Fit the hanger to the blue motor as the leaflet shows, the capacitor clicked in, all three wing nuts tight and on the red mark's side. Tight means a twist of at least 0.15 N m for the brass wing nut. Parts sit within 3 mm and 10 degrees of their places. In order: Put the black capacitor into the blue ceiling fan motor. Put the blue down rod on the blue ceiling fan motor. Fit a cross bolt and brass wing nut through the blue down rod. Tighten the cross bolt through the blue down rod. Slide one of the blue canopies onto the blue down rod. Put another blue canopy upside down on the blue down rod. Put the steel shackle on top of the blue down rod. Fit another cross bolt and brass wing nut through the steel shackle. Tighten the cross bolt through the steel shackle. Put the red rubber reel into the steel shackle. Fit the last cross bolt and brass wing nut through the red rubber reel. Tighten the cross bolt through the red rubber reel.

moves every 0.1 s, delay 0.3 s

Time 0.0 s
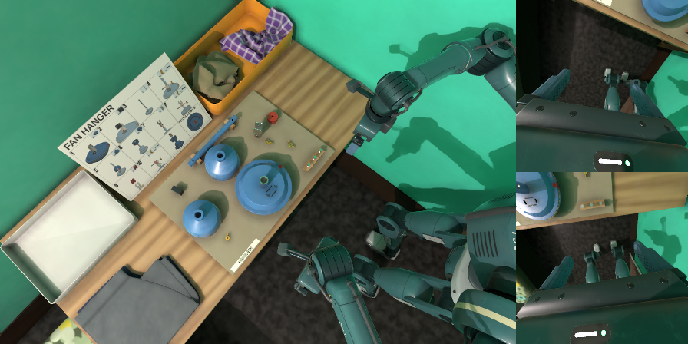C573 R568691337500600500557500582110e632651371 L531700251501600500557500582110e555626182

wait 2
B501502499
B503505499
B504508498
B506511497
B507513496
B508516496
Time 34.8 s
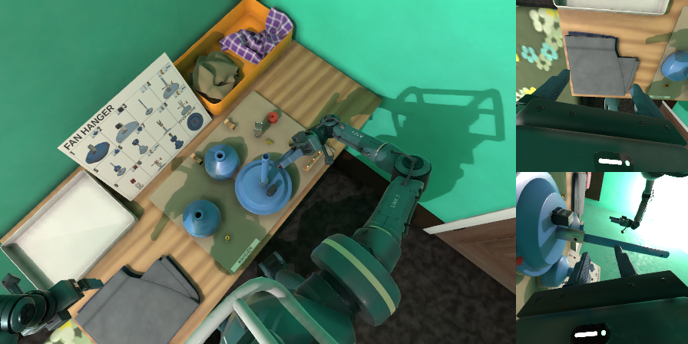C573 R514722325421497438529410466044e595686306 L390700230501600500577500564110e394626157

R509509517511508493497
R509511519513508492507
R508512521514509491505
R507514522514509492500
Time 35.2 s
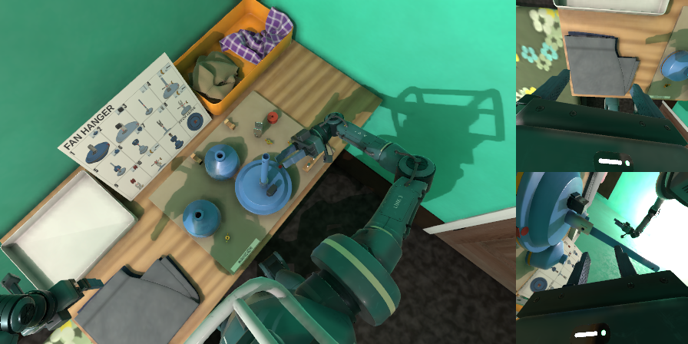C573 R516723328418505443537429440044e597684305 L390700230501600500577500564110e394626157

R505516523515508491500
R503517523515508491500
R500517522514508491495
R498518521514507491500
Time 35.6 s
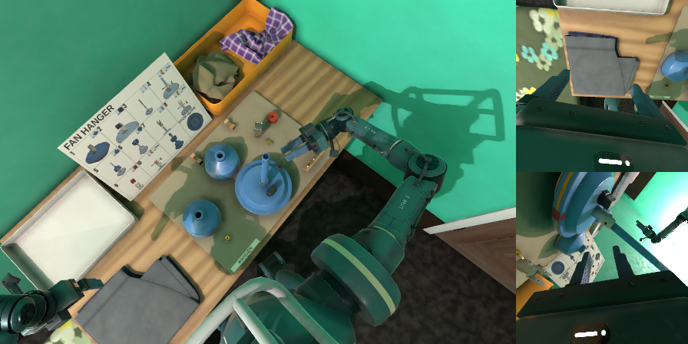C573 R519728335414523455523437425039e600678304 L390700230501600500577500564110e394626157

R496519520515507490500
R495520519515506490500
R494520518514506489500
R493520517514506489500
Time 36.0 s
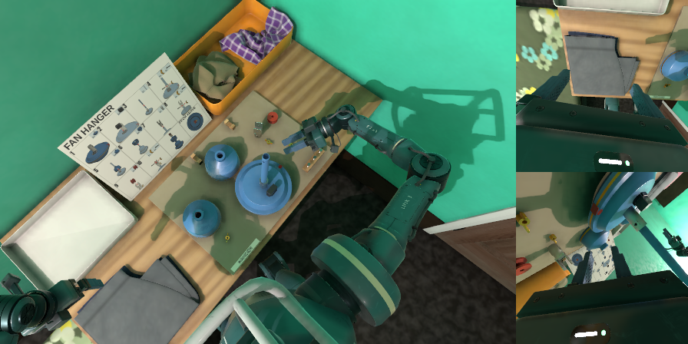C573 R520736345414544473505455411034e601677304 L390700230501600500577500564110e394626157

R492520516514506489503
R492520514513506489500
R492517511512506490500
R493513509510505491495
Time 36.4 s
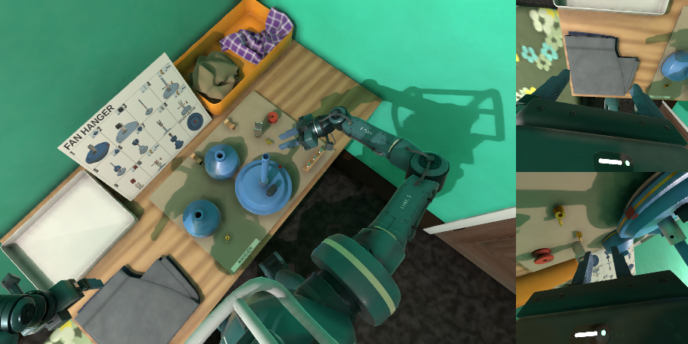C573 R517744353421561491492475404034e600677304 L390700230501600500577500564110e394626157

R495510507508503493500
R497507504505502496500
R498504502503501498500
R499502501
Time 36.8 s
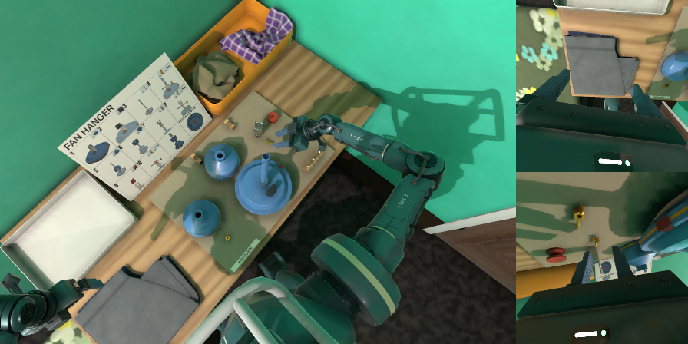C573 R515751358430571507482492402037e598678305 L390700230501600500577500564110e394626157

R500501500501500499500
hold
R500500500
hold
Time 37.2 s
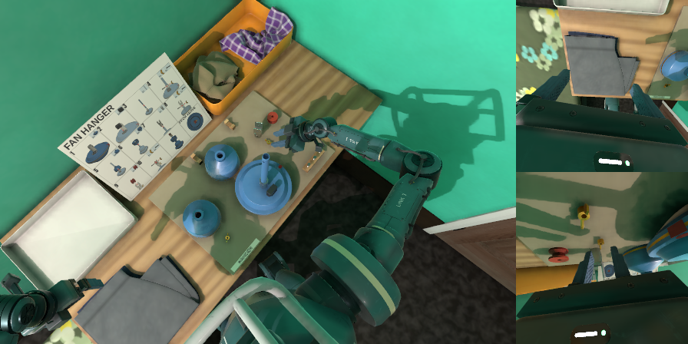C573 R513754360434574513480500402032e597679306 L390700230501600500577500564110e394626157

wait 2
R498502500499502500500
R495506501499505500500
R491510502500507500500
R489513503500508500500
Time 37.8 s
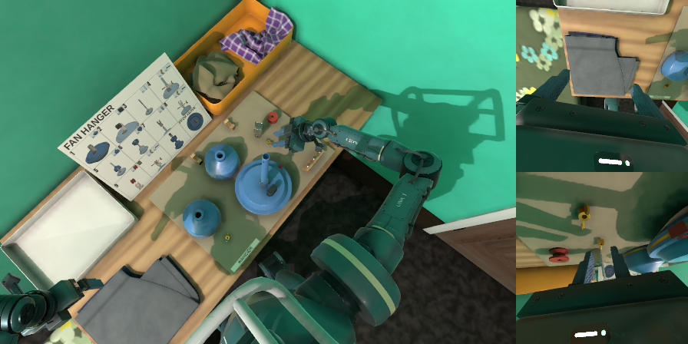C573 R513754360434574514480500402032e597679306 L390700230501600500577500564110e394626157

R488513502500506500500e490505506
R490511502e491504505
R494507502e493506503
hold
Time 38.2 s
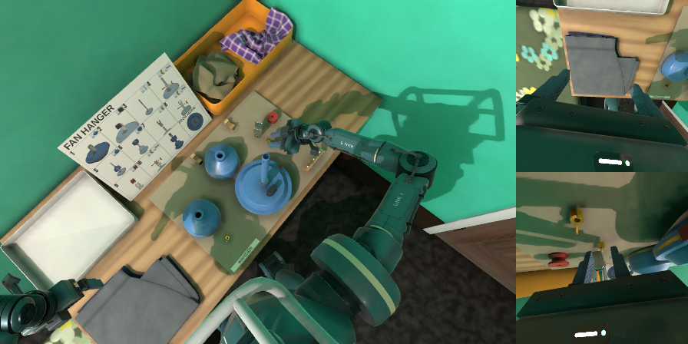C573 R510758360436574519471500404032e595681307 L390700230501600500577500564110e394626157

R500501501
hold
R500500500500500500468
hold
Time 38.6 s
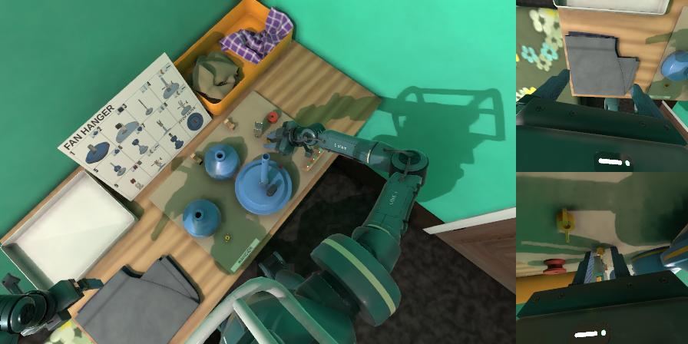C573 R507761361436574520469500405032e592683308 L390700230501600500577500564110e394626157

hold
hold
hold
hold
hold
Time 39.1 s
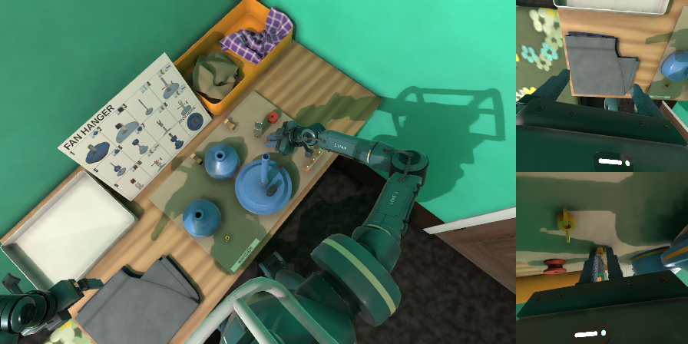C573 R507761361436574521469500405013e592683308 L390700230501600500577500564110e394626157

hold
R500497500
R500494501
R502487502
R507480506
